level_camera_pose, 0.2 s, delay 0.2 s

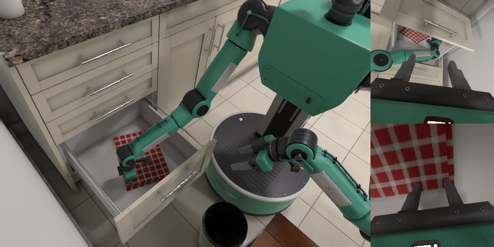R -155 1134 575, -1 100 -1, 39 0 -92, 47. L 249 676 432, -56 79 25, -47 -5 -88, 65. Camera 1353, 8 76 64, 99 -11 0
R461784394499600499539500408047 L562669358444579525453495412065

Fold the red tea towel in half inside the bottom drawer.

R461787394499600499539500408047
